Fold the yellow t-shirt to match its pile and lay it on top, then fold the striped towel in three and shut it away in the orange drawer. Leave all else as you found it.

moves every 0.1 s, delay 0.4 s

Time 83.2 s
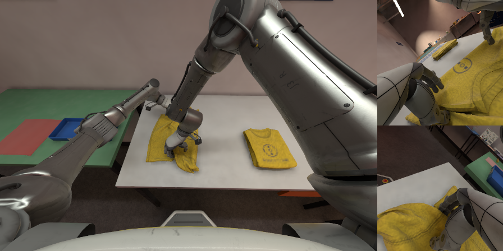C550 R488649328516599505405517473052t513517634i525585635m507585635r489585631e526513323 L486648386530595494407530520050t513482634i525416635m507416636r489416631e417591318 E500550

R502499499t500501500i500499500m500499500r500499500 L502499498501500506500t500499500i500501500m500501500r500501500
R502499498500500502500 Lm500501500
L501499498501500501500t500502500
L501499499
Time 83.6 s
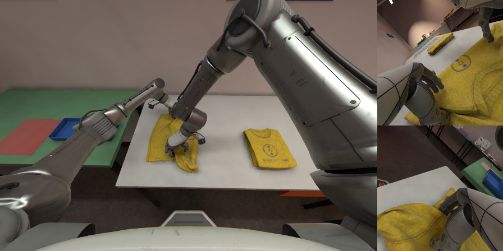C550 R488648328510599503404511473051t513517634i525585636m507585635r489585631e535516326 L487648386519598496404520521050t513482634i525416635m507416636r489416631e417589319 E500550

R500499499t500502500i500497500m500498500r500498500 Lt500498500i500502500m500502500r500502500
Rt500501500i500498500m500499500r500495500 Lt500498500i500501500m500501500r500505500
R500499499t500507499i500495499m500498500r500493500e494501499 L500499498t501491499i500504499m500502499r500506500
Rt500501500i500498500r500499500 Lt500498500i500503500m500502500r500501500
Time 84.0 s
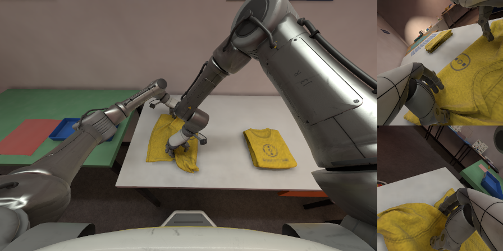C550 R488648328507600502404507473049t513518634i525583636m507584635r489584631e539517328 L487648386513599497403514521047t513481634i525417635m507417635r489417631e417588320 E500550

Rt500503500i500497500r500499500 Lt500495499i500504500m500502500r500502500
Rt500509498i500494499m500497499r500497500 Lt500502501i500500501m500500501r500498500
R501500499t500501500i500498500m500498500r500498500 Lt500499500i500501500m500501500r500501500
R500500499t500501500i500499500m500496500r500498500 L500499499t500493499i500504499m500502499r500504500
R499499499t499500500i500499500m500500501r500497500 Lt500498500i500504500m500503500r500504500
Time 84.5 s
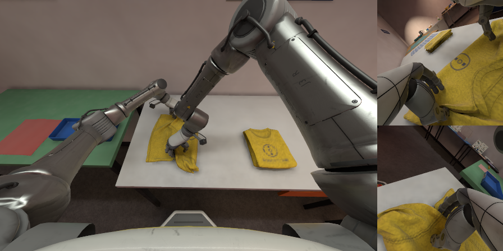C550 R488648327507600502404507473042t514522634i525579635m506582635r489579631e538517327 L486648386514599497403514521039t514475634i525421635m507420635r489422631e417589319 E500550

R498499498t500499500i500499500m500499500r500498500 L499499499t500497500i500504500m500504500r500505500
R498499498t500503500i500496500m500497500r500495500 L498499499t500499501i500503501m500505501r500504500
R497500498i500496500m500495500r500495500 L497500500t500497500i500505500m500505500r500505500
R497500498t501504501i500495500m500494500r500495500 L497500500t501497500i500505500m500505500r500505500
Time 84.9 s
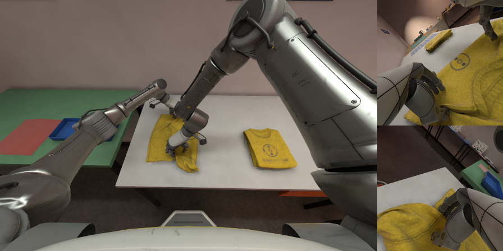C550 R488649327507600502404507473036t514525634i525576635m506579635r489577631e538517327 L486648386514599497403514521036t514474634i525423635m506421635r489423631e417589319 E500550

R496500498t501506501i500495500m500492500r500495500 L497499500t501496500i500506500m500505500r500505500
R496499498t501509500i500496500r500495500 L496499500t501495500i500505500m500506500r500505500
R496499497t501507500i500495500m500495500r500495500 L496499500t501495500i500506500m500505500r500505500
R495500497t501505500i500495500m500495500r500494500 L495499500i500506500m500505500r500505500
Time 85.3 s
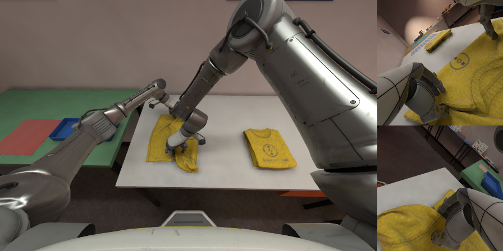C550 R487649327507600502404507473031t515527634i525573635m506576635r489572631e537517327 L485648387514599497403514521028t515471634i525428636m506426635r489429631e417589319 E500550

R495500497t501504500i500495500m500495500r500494500 L495500500t501497500i500506500m500505500r500505500
R495500497t501504500i500495500m500495500r500494500 L495500500t501497501i500506500m500505500r500505500
Rt501505500i500495500m500495500r500494500 Lt501496501i500506500m500505500r500506500
R499499498i500495500m500495500r500494500 L499499499t501496500i500506500m500505500r500506500
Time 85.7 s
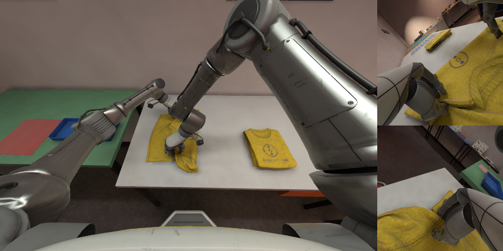C550 R485649327507600502404507473016t516535634i525567635m506568635r489566632e535517327 L484649387514599497403514521016t516466634i525435636m506433635r489435631e416588319 E500550

Rt501505500i500495500m500495500r500494500 Lt501494500i500507499m500505500r500506500
Rt501505500i500494500m500494500r500494500 Lt501494500m500506500r500505500
Rt501506500i500494500m500494500 Lt501494500m500506500
Rt501507499i500493498m500494499 Lt501495499m500506499
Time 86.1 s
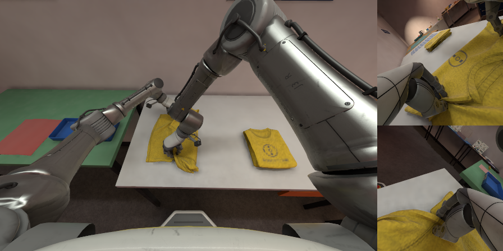C550 R483649326507600502404507473006t517539635i525561636m506562636r489559632e533518326 L482649388514599497403514521005t516462635i525442636m506439636r489441632e416588319 E500550

Rt501508498i499495498m500497498 Lt502487496i498507498m500504498
Rt502517495i498492497m500494497 Lt503479493i496511496m499506497
Rt503526491i497489496m499492496 Lt503474490i495514494m499507496
Rt504528490i496487495m499491496 Lt503474490
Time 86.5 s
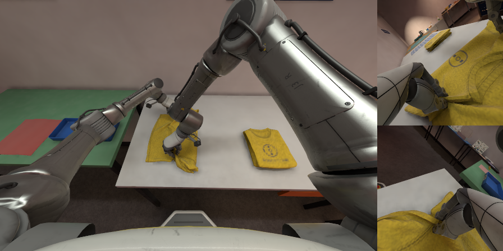C550 R482649326507600502404507473000t517541635i525557636m507558636r489552632e533517326 L481649388514599497403514521000t517460636i526446636m507444636r489447632e416588319 E500550

Rt503528490 Lt503475490
Rt503527490 Lt503475490
Rt503527490 Lt503475490
Rt503527490 Lt503475490
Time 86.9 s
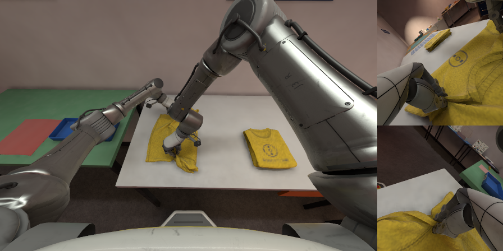C550 R482649326507600502404507473000t517541636i526554636m507556636r489551632e533517326 L481649388514599497403514521000t517458635i524445636m506446636r489448632e416588319 E500550

Rt503527490 Lt503475490
R501498499t503527490 L501497499t503475490
R501495499499501501500t503527490 L501494499500499500500t503475490
R502492498499502502500t503527490 L502490500500498500500t503475490
R503488498499503502500t503527490 L502487501500498500500t503475490
R504486498499504502500t503527490 L504485501499498500500t503475490
R505484498499504502500t503527490 L505483500499497500500t503475490
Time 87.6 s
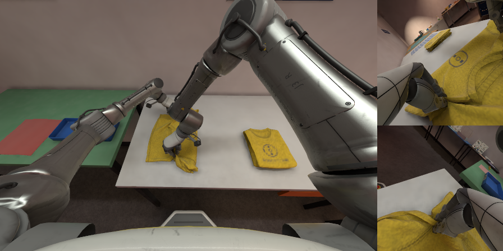C550 R482649326507600502404507473000t517541636i524555636m507555636r489551632e533517326 L481649388514599497403514521000t517458635i522445636m506446636r489448632e416588319 E500550

R506484498500504502500t503527490 L506483500500496500500t503475490e497492503
R507484498500504502500t503527490 L507483500500496500500t503475490
R509484498499504501500t503527490 L508484500500496500500t503476490
R510485498499504501500t503527490 L510484500500496500500t503476490
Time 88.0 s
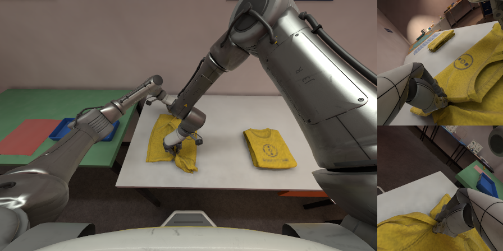C550 R483644325504600500403504478000t517542636i524555636m507555636r489551632e537514327 L482644388514599497403514518000t517458635i522445636m506446636r489448632e415587320 E500550

R511485499500504501500t503527490 L512485499500496500500t503476490
R513486498500504501500t503527490 L513485499500496500500t503475490
R514487499500504501500t503527490 L514487499501496500500t503475490
R513489499500503501500t503527490 L513488499501497500500t503475490
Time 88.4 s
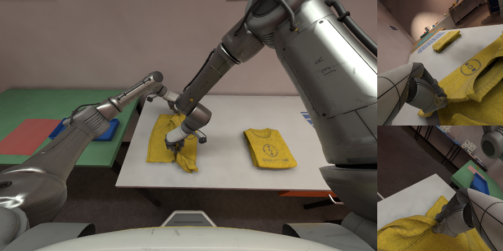C550 R486637325502600500401502483000t517542636i524555636m507555636r489551632e544509326 L485637389514599498402514512000t517458635i522445636m506446636r489448632e412584320 E500550

R510491498499502501500t503527490 L511491499500497500500t503475490
R507494499499502500500t503527490 L508493499t503475490
R505497499t503526490 L504496499500499499500t503475490
Rt503526490 L502498498t503475490
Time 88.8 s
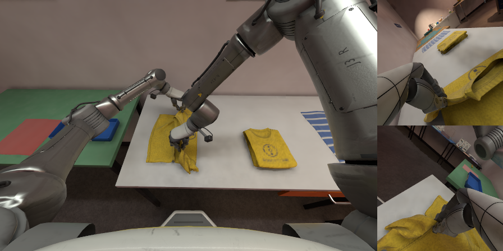C550 R490632325501600500401501489000t517542636i524555636m507555636r489551632e552505325 L490632389514599499401514507000t517458635i522445636m506446636r489448632e412582321 E500550

Rt503527490 Lt503475490
Rt503527490 Lt503475490
Rt503526490 L500499499t503475490
Rt503526490 Lt503475490
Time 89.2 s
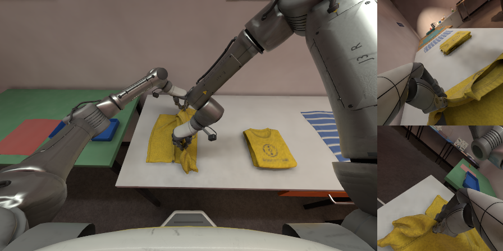C550 R493630325500600499400500491000t517542636i524555636m507555636r489551632e556503325 L493629390514599499401514504000t517458635i522445636m506446636r489448632e413582322 E500550

Rt503527490 Lt503475490
Rt503527490 L500499499t503475490
Rt503526490 Lt503475490
Rt503526490 L500499499t503475490
Rt503527490 Lt503475490
Rt503527490 Lt503475490
R501498499501501501500t503526490 L501498499500499501500t503475490
R504495499t503526490 L504495499t503475490
R508493498500502502500t503527490 L508492499500498501500t503475490
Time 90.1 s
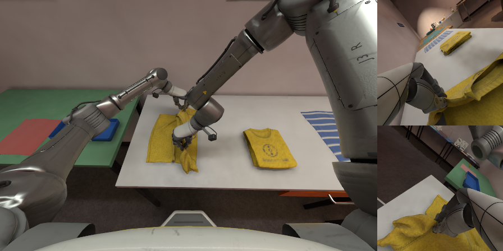C550 R493630325500600499400500491000t517542636i524555636m507555636r489551632e556503325 L493629390514599499401514504000t517458635i522445636m506446636r489448632e413582321 E500550

R513490498500504503500t503527490 L514489499501497502500t503475490
R517487498500505504500t503526490 L518487499501495502500t503475490
R520486498500506505500t503526490 L521486499500494502500t503475490
R522487498500506505500t503527490 L522487499500494503500t503475490
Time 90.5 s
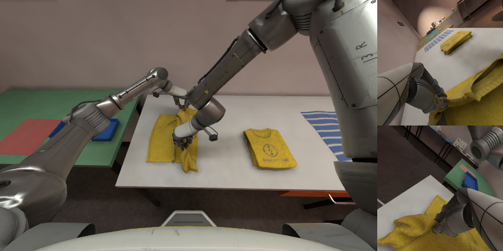C550 R494629325499600500400499492000t517542636i524555636m507555636r489551632e558502324 L494628390514599499401514503000t517458635i522445636m506446636r489448632e413581321 E500550

R523489498500507505500t503527490 L523488499501494503500t503475490
R523492498500507505500t503526490 L524491499501494502500t503475490
R523495498501506505500t503526490 L524495499500494502500t503476490e517494506
R523498498501506504500t503527490 L524497500500494502500t503476490
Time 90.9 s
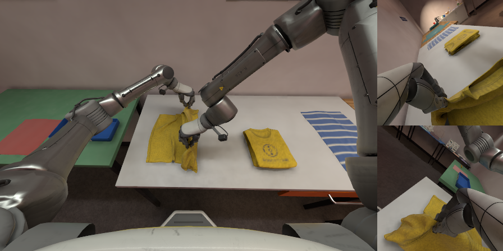C550 R501624325493600500400493500000t517542636i524555636m507555636r489551632e571502323 L501624390510599500401510496000t517458635i522445636m506446636r489448632e415579323 E500550

R524501498500506504500t503527490 L524500500500494502500t503476491
R524504499500505504500t503527490 L525503499500494502500t503476491
R525506498501505504500t503526490 L525505499500494502500t503476491
R525507498501505503500t503526490 L524506500500495502500t503476490
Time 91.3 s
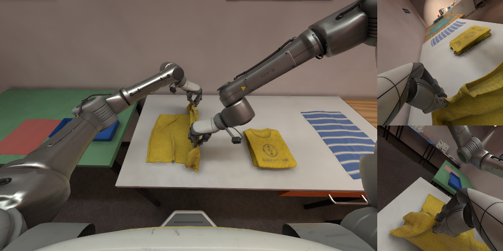C550 R510621324486599502401486509000t517542636i524555636m507555636r489551632e591505319 L510621390506600500401506487000t517458635i522445636m506446636r489448632e421577326 E500550

R525508498500505503500t503527490 L524508499501495502500t503476490
R524510498500505504500t503527490 L524509499501495502500t503476490
R523511498501506504500t503527490 L522510499500494502500t503476491
R522511498501506503500t503526490 L521510500500494502500t503476491
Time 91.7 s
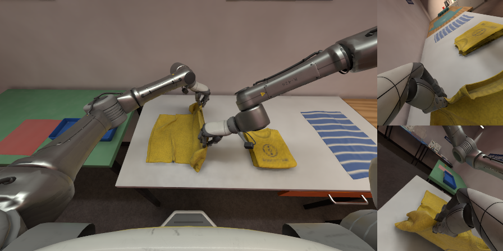C550 R520623324481598504403480517000t517542636i524555636m506555636r489551632e607512313 L521623390503600500402503479000t517458635i522445636m506446636r489448632e429577327 E500550

R519512499501505503500t503526489 L519511499500495502500t503476491
R517514499501505503500t503527489 L517513499500496503500t503476490
R516516498501505503500t503527490 L516516499500495503500t503476490
R516518498501504503500t503527490 L516517500500495503500t503476490
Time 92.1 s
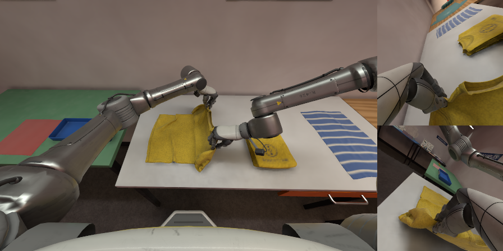C550 R530627324476597507406475524000t517542636i524555636m506555636r489551632e621520305 L530627391500600499404500471000t517458635i522445636m506446636r489448632e438577328 E500550

R515520498501504503500t503527490 L516519499499495503500t503476491
R515520499501505503500t503527490 L515519499499495503500t503476491
R516520498502505503500t503527490r500500499 L515519499500495502500t503476491
R516518498502505502500t503527490 L515518499500496502500t503476490
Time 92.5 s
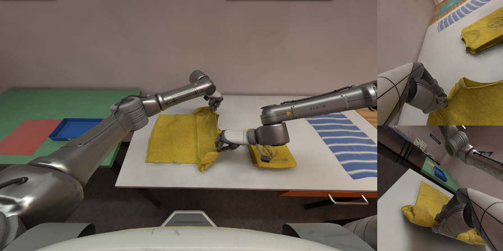C550 R538633324472596510409471530000t517541636i524554636m506555636r489551632e631530298 L538634391496600498407495464000t517458635i522445636m506446636r489448632e448579327 E500550

R514516498501504501500t503527490 L514515498501496501500t503476490
R511513499t503527490e503510496 L511512498501496500500t503476490
R508509499500502500500t503527490e501507498 L507509499t503476491e517497496
R504506499t503527489e501505498 L504506499501498500500t503476491e514495499
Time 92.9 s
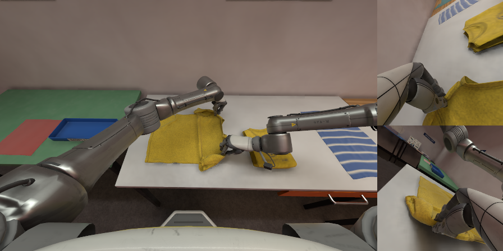C550 R544641324469594512412467535000t517541636i524555636m506555636r489552632e638541290 L544641391492600496409491459000t517458635i522445636m506446636r489448632e460580325 E500550

Rt503527489e500503500 Lt503476491
Rt503527490 Lt503476490
R499499499t503527490 L499498498t503476490
Rt503527490 L499499498t503476490
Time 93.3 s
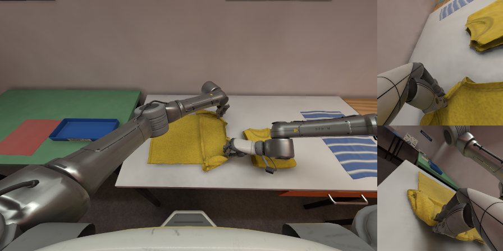C550 R549647324469594514414466538000t517542636i524555636m506555636r489552631e641546286 L549647391491600495411490455000t517458635i522445636m506446636r489448632e468581323 E500550

Rt503527490 Lt503476491
Rt503527490 Lt503476491
R498499499t503527490 L498498497t503476491
Rt503527489 Lt503476490
Rt503527489 Lt503476490
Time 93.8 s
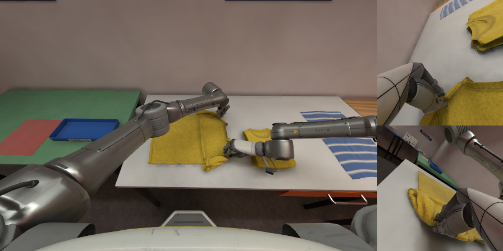C550 R550649324469594514414466539000t517541636i524555636m506555636r489552631e641548285 L550649391491600496412490453000t517458635i522445636m506446636r489448632e469580322 E500550

Rt503527490 Lt503476490
Rt503527490 Lt503476491
R499498498t503527490 Lt503476491
R497496498t503527490 L497495498t503476491
R495492499t503527490 L495491498500501499500t503476490
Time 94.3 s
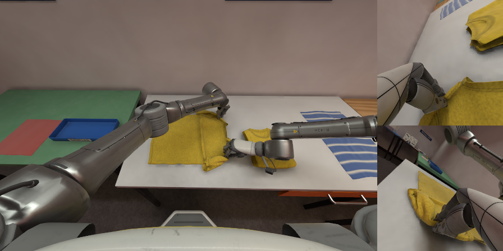C550 R549649324469594514414466539000t517541636i524555636m506555636r489552631e641548286 L550649391491600496412491453000t517458635i522445636m506446636r489448632e468580323 E500550

R493486499t503527490 L492485498500501498500t503476490
R491480499t503527489 L489480498500501498500t503476490
R488476498500499499500t503527489 L486475499501502498500t503476491
R485473498t503527490 L485472499501502497500t503476491
R484471498499499499500t503527490 L484471499501502497500t503476491
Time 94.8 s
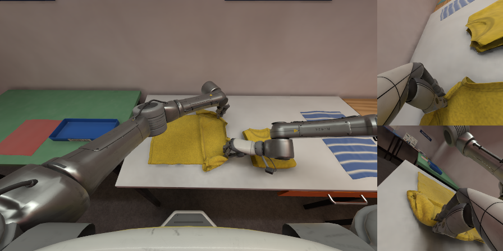C550 R548647324469594514414466539000t517542636i524555636m506555636r489552631e641547286 L549647391492600496412491454000t517458635i522444636m506446636r489448632e466580323 E500550

R484470498499499499500t503527490 L483471499501502497500t503476490
R484471499499499499500t503527490 L482471499500503497500t503476490
R483472499499499499500t503527490 L482471499500503497500t503476490
R481472499499498499500t503527490 L482470499501503497500t503476491
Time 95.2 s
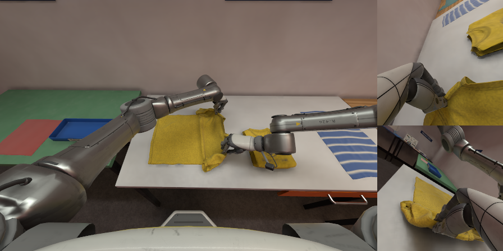C550 R544637324470594514414467538000t517541636i524555636m506555636r489552631e640540287 L544636391495600498410495456000t517458635i522445636m506446636r489448632e456579326 E500550

R480471499499498498500t503527489 L480471499501502498500t503476491e478487505
R478469499499498497500t503527489 L478469499500503498500t503476491
R476467499499498497500t503527490 L475466498500503498500t503476490
R474467498499498497500t503527490 L474465498500503497500t503476490
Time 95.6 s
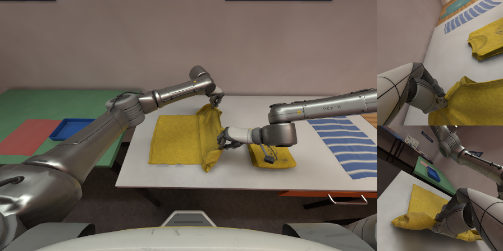C550 R537625324471595512413468537000t517542636i524555636m506555636r489552631e637530290 L537625391500600500409499459000t517458635i522445636m506446636r489448632e445576328 E500550

R473467498499498497500t503527490 L473466499500503497500t503476490
R474468499499498497500t503527490 L475468499501503498500t503476491
R476471499499498497500t503527490 L477471499501503498500t503476491
R481477499499498497500t503527490 L481477499500503498500t503476491
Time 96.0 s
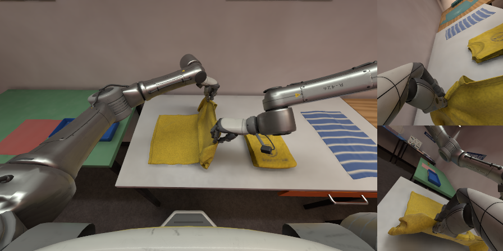C550 R528612324474596510410472535000t517541636i524555636m506555636r489552631e629516296 L528611391503600501407503463000t517458635i522445636m506446636r489448632e434570330 E500550

R485483499499498498500t503527490 L485482499500503498500t503476490
R493491499t503527490 Lt503476490
R502499499t503527489 L502499499499500501500t503476490
R514509499501501501500t503527489 L515508499499499502500t503476491
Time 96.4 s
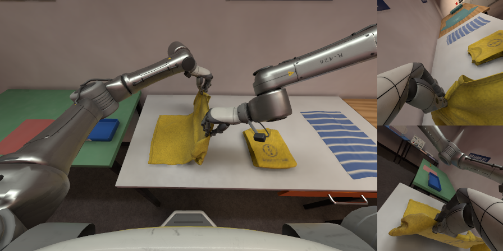C550 R520600324477597508409476533000t517542636i524555636m506555636r489552631e616499300 L520600391506600502406506466000t517458635i522445636m506446636r489448632e425566330 E500550

R524516498501501503500t503527490 L525515499499498503500t503476491
R530521498501502503500t503527490 L530520499499497504500t503476491
R532524498501502503500t503527490 L532523499499497504500t503476490
R529525498501502502500t503527490 L529524498500497503500t503476490
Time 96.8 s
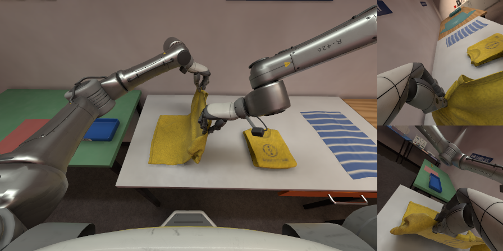C550 R518597324479598507408478531000t517542636i524555636m506555636r489552631e610492300 L518597391507600501405507468000t517458635i522445636m506446636r489448632e423564330 E500550

R525524498501501502500t503527490 L525524498500497503500t503476490
R521523498501501502500t503527490 L520523499500497503500t503476491
R519524498501502502500t503527489 L519523499500497502500t503476491
R518526498501502502500t503527489 L518524499500497502500t503476491
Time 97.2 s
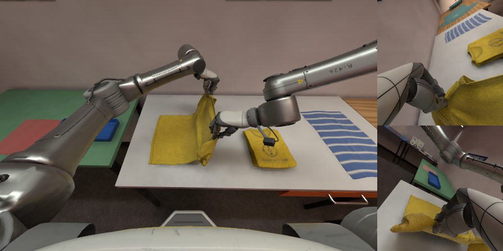C550 R528605324475596509409474533000t517542636i524555636m506555636r489552631e622503296 L528605391502600499406502465000t517458635i522445636m506446636r489448632e434566331 E500550

R517526499501502502500t503527490 L517526499499498503500t503476490
R516527499501502502500t503527490 L516527499499498503500t503476490e529505495
R515527498501502502500t503527490 L516526499500497502500t503476490e528505495
R514527498501502502500t503527490 L514526499500497502500t503476491
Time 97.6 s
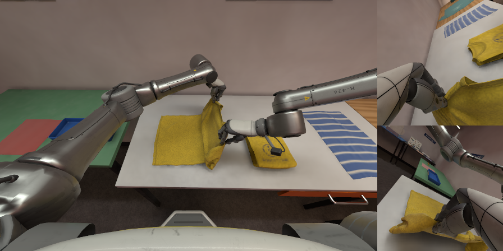C550 R538615324472595511411470534000t517542636i524555636m506555636r489552631e632514291 L538615391498600498408497461000t517458635i522445636m506446636r489448632e445569330 E500550

R514527498t503527490 L513526498500498502500t503476491
R513528498500502501500t503527490 L512527498500498501500t503476491
R512528499t503527489 L512528498501498500500t503476490
R510526499t503527489 L510526498t503476490e527506491
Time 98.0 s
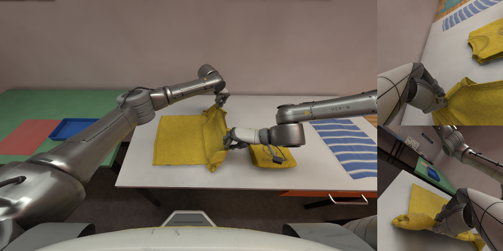C550 R545628324469594513413467536000t517542636i524555636m506555636r489552631e638526287 L546628391493600496410492458000t517458635i522445636m506446636r489448632e456571329 E500550

R508523499501501500500t503527489e500518502 L508524498501499500500t503476490e525501491
R506519498t503527490 L506518499501498500500t503476491e523498492
R504514499t503527490 L504512498t503476491e519499493
R502507499t503527490 L501505498t503476491e513499495
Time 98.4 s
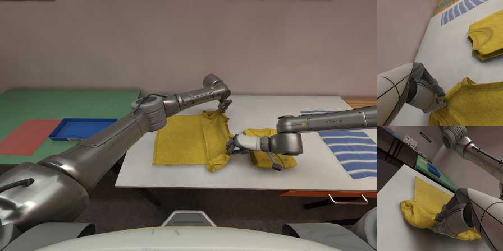C550 R551640324468594514414465538000t517542636i524555636m506555636r489552631e641537285 L551640391492600495411491456000t517458635i522444636m506446636r489448632e466575325 E500550

Rt503527490 Lt503476490
Rt503527490 Lt503476490
Rt503527490 Lt503476490
Rt503527489 Lt503476490
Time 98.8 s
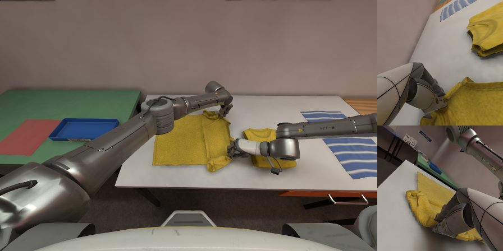C550 R554648324468594514415465538000t517541636i524555636m506554636r489552631e641543285 L554648391492600495412491454000t517458635i522444636m506446636r489448632e474576322 E500550

Rt503527489 Lt503476491
Rt503527489 Lt503476491
Rt503527490 Lt503476491
Rt503527490 Lt503476490
Rt503527490 Lt503476490
Rt503527490 Lt503476490
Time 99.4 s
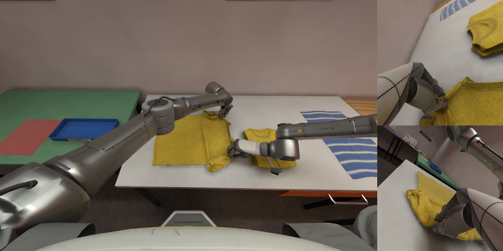C550 R554648324468594514415465539000t517542636i524555636m506554636r489552631e641544285 L554648391492600496412491454000t517458635i522444636m506446636r489448632e475576322 E500550

Rt503527490 Lt503476491
Rt503527490 Lt503476491
Rt503527489 Lt503476491
Rt503526490m500493496 Lt503477491
Rt502517494i499493497m500498498r500504500 Lt501485494i501509496m500501497r500496500
Rt500503497i501506500m500506499r500509500 Lt500498498i502497499m500494499r500491500
Rt499496498i500507499m499510499 Lt499506499i502491499m500490499r500488500
Rt499494499i501511499m500510500r500509500 Lt499508500i500491499m500491500
Ri500510499r500506500 Lt499508500i500492499r500494500
Ri501504500m500502500 Lt500503500i500498500
Rt500499500m500499500 Lm500500501
Rt500498500i500501501m500502500r500503500 Lt500503500i500498501m500497500r500496500
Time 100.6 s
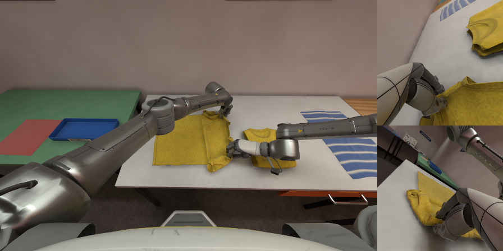C550 R554648324468594514415465539003t517541634i524559635m506562635r489560631e641544285 L554648391492600496412491454004t517459634i525439635m506438635r489438632e475576322 E500550

Rt499495499i500505500m500505500r500506500 Lt499505500i500495500m500495500r500494500
Rt499495500 Li500495500
Ri500503500
hold
hold
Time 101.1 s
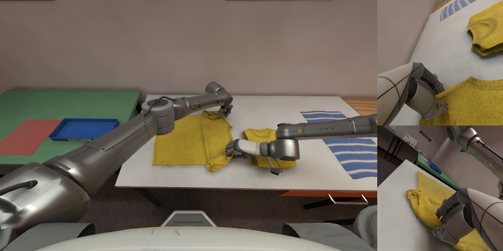C550 R554648324468594514415465539013t516536634i525565635m507565635r489565631e641544285 L554648391492600496412491454013t516464634i525435635m506435636r489434632e475576322 E500550

Rt500498500i500502500m500502500r500502500 Lt500503500i500497500m500497500r500498500
Rt500497500i500503500m500503500r500503500 Lr500497500
Lm500497500
hold
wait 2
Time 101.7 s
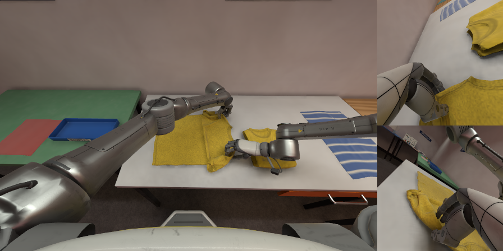C550 R554648324468594514415465539024t515530634i525571635m507570635r489571631e641544285 L554648391492600496412491454023t515469634i525429635m506430635r489429632e475576322 E500550

R504498497t500499500i500501500m500501500r500501500 L504498500t500501500i500499500m500499500r500499500
R510496495 L509496501t500502500i500498500m500498500r500498500
R514491495t500498500i500502500m500502500r500502500 L512492499500500500500e555480478
R515487494 L507491498e542483480
R512486495 Le520492489
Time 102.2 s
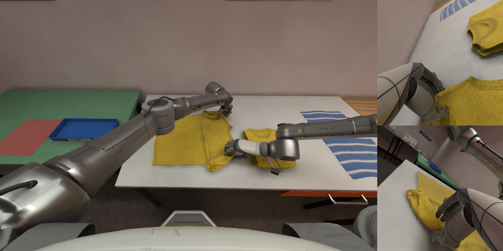C550 R554648324468594514415465539029t515528634i525573635m507573635r489574631e641544285 L554648391492600496412491454029t515472634i525427635m506426635r489426632e475576322 E500550

R505492497
hold
hold
hold
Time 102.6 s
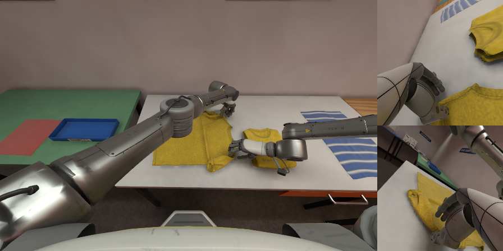C550 R558646322468594515415465539032t515527634i525575635m507575635r489576631e643539282 L559647393492600495412491454032t515473634i525425635m506424635r489424632e492570315 E500550

hold
R499499498
R499499498
hold
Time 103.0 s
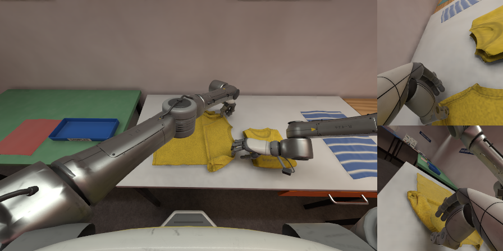C550 R561643322468594514415465539033t514526634i525576635m507575635r489576631e643536281 L559646393492600495412491454033t515474634i525425635m506424635r489424632e492569315 E500550

hold
hold
R499495499500501500500 L497491497501499498500t500501500e469503519
R499490499 L496486496501498498500e451499527
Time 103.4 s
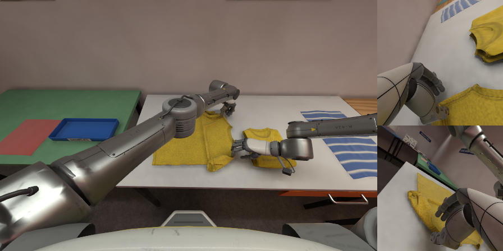C550 R561643322468594515415465539033t514526634i525576635m507575635r489576631e643536281 L559646393492600495412491454033t515474634i525425635m506424635r489424632e492569315 E500550

R498484500500501499500t500499500i500501500m500501500r500501500 L492482494502497497500i500499500m500499500r500499500e451491527
R498478500500502499500 L492475493503496495500t500501500e454487522
R500474501500503499500t500498500i500502500m500502500r500502500 L489467493503494493500t500502500i500498500m500498500r500498500e454486520
R500476501499502499500r500501500 L485464492502492494500m500499500e455484515
R500478503t500498500m500502500r500502500 L480465491502491496500t500502500i500498500m500499500
